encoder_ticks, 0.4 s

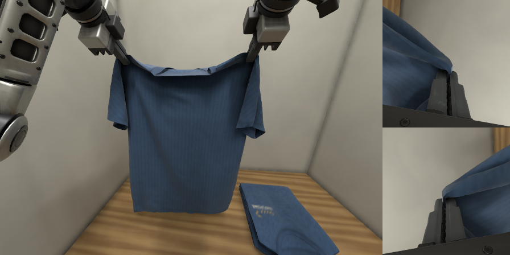R joints 138 27 -91 76 82 -84 -39, 548 -139 699, 85 -3 -53, -53 2 -85, 2. L joints 107 27 -37 76 48 -105 -65, 563 230 697, 85 -3 -53, 53 -2 85, 2. Torso joints 484. Base. Head 3 18. Camera 133 5 621, 95 5 -31, 5 -100 0
3620,2352,1014,2914,2976,1091,1605,2,3268,2352,1625,2913,2592,854,1307,2,484,0,0,2048,2083,2253

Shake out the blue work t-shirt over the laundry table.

3620,2352,1014,2914,2976,1090,1605,1,3231,2299,1723,2913,2494,808,1258,1,484,0,0,2048,2083,2254
